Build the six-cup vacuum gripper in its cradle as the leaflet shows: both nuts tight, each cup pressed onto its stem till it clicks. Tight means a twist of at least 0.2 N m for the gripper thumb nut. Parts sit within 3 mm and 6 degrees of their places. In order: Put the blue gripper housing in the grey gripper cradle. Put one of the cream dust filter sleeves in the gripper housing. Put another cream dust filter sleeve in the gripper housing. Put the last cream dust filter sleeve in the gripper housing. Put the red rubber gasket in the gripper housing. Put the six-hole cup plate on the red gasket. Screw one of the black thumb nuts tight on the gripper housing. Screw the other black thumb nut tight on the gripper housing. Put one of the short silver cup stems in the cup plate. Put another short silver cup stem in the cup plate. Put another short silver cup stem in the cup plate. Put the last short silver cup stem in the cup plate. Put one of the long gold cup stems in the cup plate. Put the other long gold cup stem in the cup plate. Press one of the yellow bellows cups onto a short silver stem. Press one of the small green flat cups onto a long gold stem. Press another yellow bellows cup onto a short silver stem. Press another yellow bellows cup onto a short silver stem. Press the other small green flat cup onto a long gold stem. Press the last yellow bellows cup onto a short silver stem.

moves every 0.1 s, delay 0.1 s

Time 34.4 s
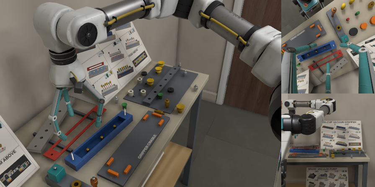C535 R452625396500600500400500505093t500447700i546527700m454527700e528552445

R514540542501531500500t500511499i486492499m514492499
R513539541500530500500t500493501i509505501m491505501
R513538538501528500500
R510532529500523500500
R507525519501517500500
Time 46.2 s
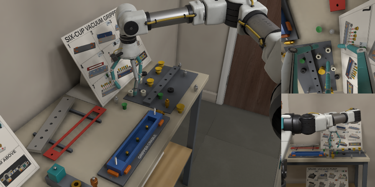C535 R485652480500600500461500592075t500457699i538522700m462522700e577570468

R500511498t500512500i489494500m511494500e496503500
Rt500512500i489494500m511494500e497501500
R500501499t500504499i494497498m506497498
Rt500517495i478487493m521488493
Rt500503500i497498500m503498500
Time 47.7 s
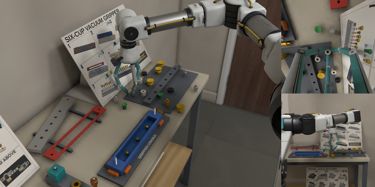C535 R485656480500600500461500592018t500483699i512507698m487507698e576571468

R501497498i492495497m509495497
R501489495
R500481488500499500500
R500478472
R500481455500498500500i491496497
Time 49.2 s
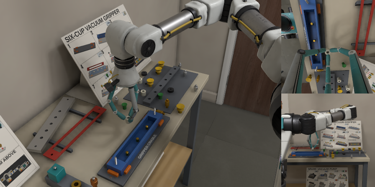C535 R484645422500600500453499588017t500484698i512507698m487508699e564564465

R501496437500497500500
R501499441499497500500e469496489
R500504454t500505499i491497497m509494497e474499490
R500509469e483503494
R501510484e493505498
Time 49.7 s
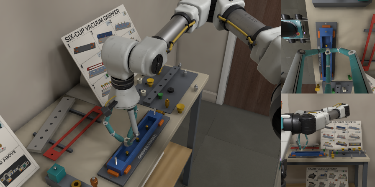C535 R484645400500600501449499586017t500484698i512507698m487507699e552562461

R501507493
hold
R500501499
hold
hold
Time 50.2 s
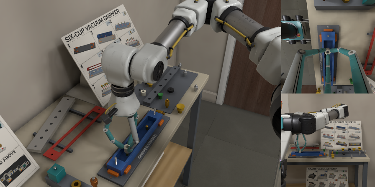C535 R484648397500600500449500586017t500484698i511507698m487507699e549563460

hold
R501499499
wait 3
R500499499501500501500
R501501499503500504500
R501501499504500505500
hold
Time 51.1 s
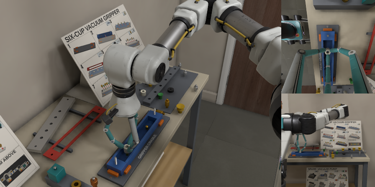C535 R484649398496600502449496586017t500484698i511507698m487507699e550563461

R500500498
hold
R500501498
R500502499
R500504499i492496497m510495496
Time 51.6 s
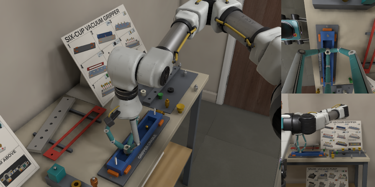C535 R484649398495600503450495586017t500484698i511507698m487507699e550564461

R500505499
hold
hold
hold
Rt500504499i493497498m507496497
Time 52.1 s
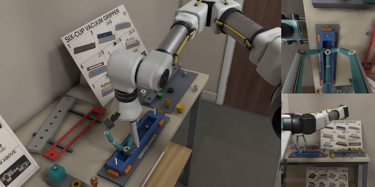C535 R484651398495600503450495586017t500484699i512507698m487507698e550565461

Rt500501499i498499499m502499499
R501499499t500499500i501500500m499500500
Rt500499500i501501500m499501500
R501498500t500498500i501501500m499501500
R501493505500501500500i501501500
R503487513500502500500
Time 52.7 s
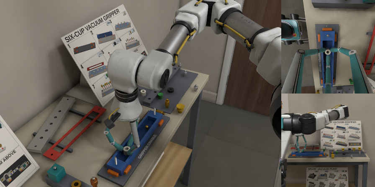C535 R484651398495600503450495586021t500482698i513508698m486509698e550564461

R505486528500505500500i502501500m498501500
R507490543499508499500t500499501i503502501m498501501
R509495554499509499500m498501501e544504514
R510498559499510499500i502501501m498501501e545503512
R510499560500510499500
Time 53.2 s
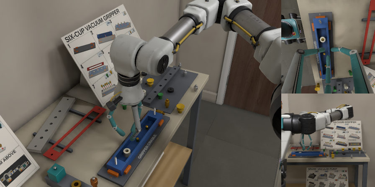C535 R486647415496600502458496591026t500480699i517510699m483510699e566564466

R510499560500511499500
R510500560500510499500
R510500560500510499500
R511500560500510499500
R510500560500511499500e525504502
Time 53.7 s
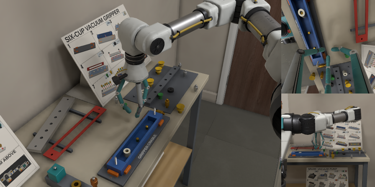C535 R491647440498600502471498596027t500480699i517510700m483510700e579567468

R510500560500511499500e521502501
R510499559500510499500e516501500
R510500558500510499500
R509501554500509499500
R508504543500508500500
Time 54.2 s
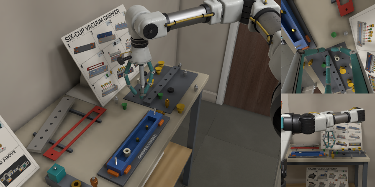C535 R496648469500600500489500599027t500480699i517510700m483510700e588569468

R505505531500505500500
R503505516501503500500
R501504506
hold
R500501498
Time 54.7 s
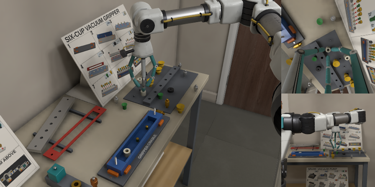C535 R498651480500600500495500600027t500480699i517510700m483510700e589570468

hold
hold
hold
R500504498t500497500i503502500m498501500
R500510498m497501500
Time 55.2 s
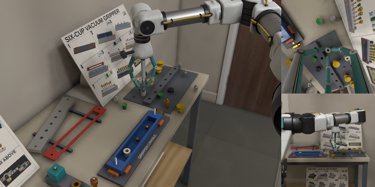C535 R497652480500600500495500600028t500479699i518510700m482510700e589570468

R500512498
R500510499
R500505499
hold
hold
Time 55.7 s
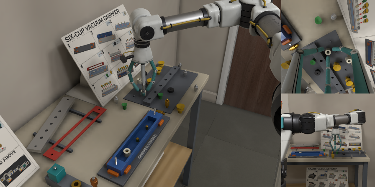C535 R497656480500600500495500600033t500477699i520512700m480511700e589572469

hold
Rt500502500i497498500m503499500
Rt500505500i495497500m505498500
Rm505498500
Rt500505500i496498500m504497500
Ri496498499m504497499
Rt500507498i491494497m509495497
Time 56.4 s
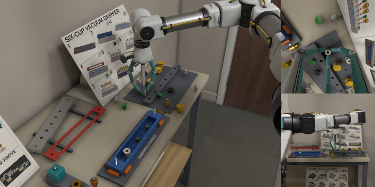C535 R497656480500600500495500600021t500483699i514508700m485508700e589572469

R501497498t500501499i498499499m502499499
R501489496500499500500t500505498i494497498m507496498
R500479492500497500500t500507498i490495497m510494497
R498474477500494500500e500492500
R497476460500491500500e499492500
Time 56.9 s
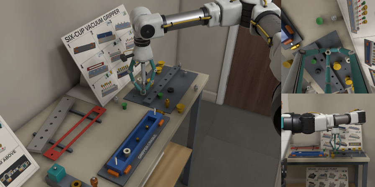C535 R497653479500600500494500600017t500485698i513507699m487507699e589571469

R497483447500489500500m510494496e497494500
R496488441500489500500i491496497e492493499
R497493438500489499500
R496495436499488499500
R496496436499488500500
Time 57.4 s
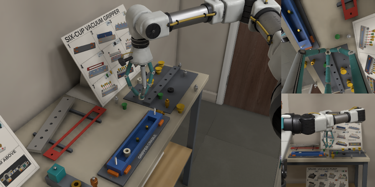C535 R495646458500600501479499598017t500485699i512507699m487507699e587567468

R495495437499488500500
R496495437500488500500e477493498
R496495438500488500500e474492497
R496497439499488500500e472494496
R497499443499489500500e471496495
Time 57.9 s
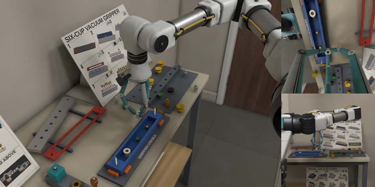C535 R493644427500600501459499591017t500485699i512507699m487507699e573564467

R498505456499491500500e476498495
R498509470499494500500e484502497
R500509485
R501507493
R500503498500499500500
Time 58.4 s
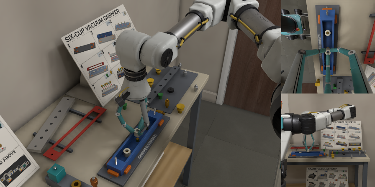C535 R492647412500600500450500586017t500485699i512507699m487507699e565564466

hold
R500500499
hold
hold
hold
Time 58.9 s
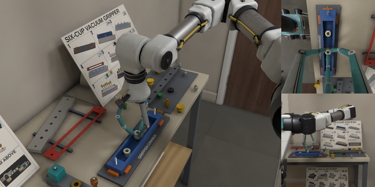C535 R492648412500600500449500586017t500485699i512507699m487507699e565564466

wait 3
R501500498
R500501498502500500500
R500502498
R500502498
R500502498
R501503499
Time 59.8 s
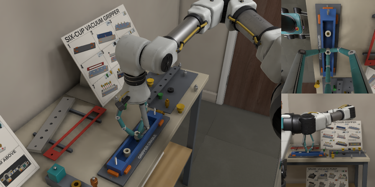C535 R492649412500600502449499586017t500485699i512507699m487507699e564565465

R500503499
R500504499
hold
hold
Rt500505499i490497497
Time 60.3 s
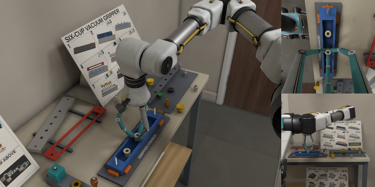C535 R492651412500600502449499586017t500485699i512507699m487507699e564565465

hold
hold
Rt500503499i495498498m505497498
Rt500500499i500499500m501500500
Rt500499500i501500500m499501500
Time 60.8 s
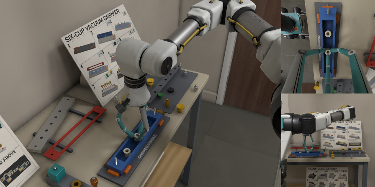C535 R492651412500600502449499586017t500485699i512507699m486507699e564566465

Rt500498500i502501500m499501500
Rt500498500i502501500m498501500
Rt500497500i502502500m498501500
Ri502502500
Rt500497500i502502500
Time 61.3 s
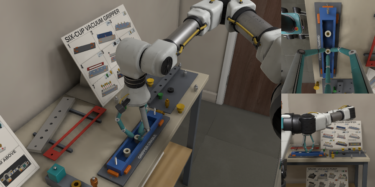C535 R492651412500600502449499586023t500482698i514508699m483509700e564565465

R501496502i502502500
R501489509t500497501i503502501
R501486524t500499501
R501488542500501500500m499501500
R502493556500502500500
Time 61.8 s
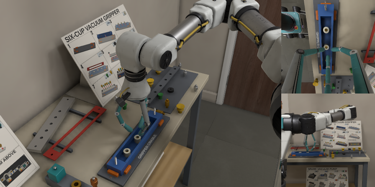C535 R492647420500600501449499586027t500480699i517510700m483509700e569565467

R503497563e536505506
R503499565500502500500e531504504
R502499565
R501499565
R501499565501501500500
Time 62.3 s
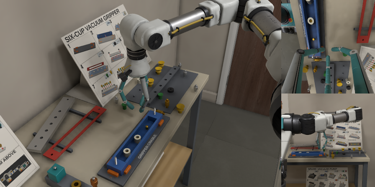C535 R493647449500600500451500587028t500480699i517510700m482510700e582567468

R502500566501502500500
R503500566e508501500
R503500566500502500500
R502499565
R502500564
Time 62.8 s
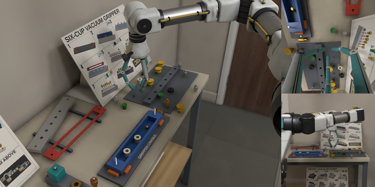C535 R494648479500600499454501589028t500480699i517510700m482510700e585568468

R501500563501501501500
R502502555
R502504542
R501505526501501500500
R500505512
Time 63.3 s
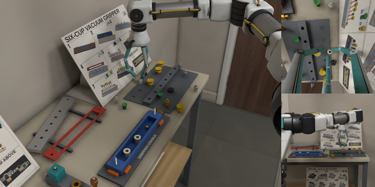C535 R495650502500600499455501589028t500480699i517510700m482510700e581570468

hold
R501501499
hold
hold
hold
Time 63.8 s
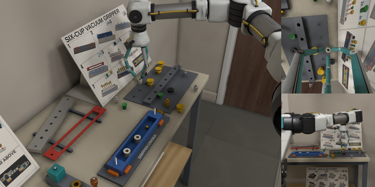C535 R495651503500600500455500589028t500480699i517510700m482510700e581571468

R500505498t500497500i503501500m498502500e497500500
R500511498
R499513498501500500500
R500510499
hold
hold
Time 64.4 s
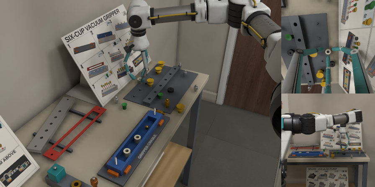C535 R494656503500600500455500589033t500477699i520511700m480512700e580571468

hold
R500499498
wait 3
Rt500504500i495497500m504497500
hold
Rt500504500m504497500
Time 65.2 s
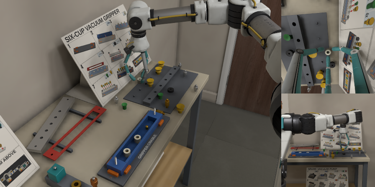C535 R494656503500600501455499589032t500478699i519511700m481511700e580571468

Rt500504500i497498500m504498500
Rt500503499i495497498m505497498
Rt500501500i498499500m502499500
Rt500502500i497499499m503498499
Rt500506499i492496498m508496498
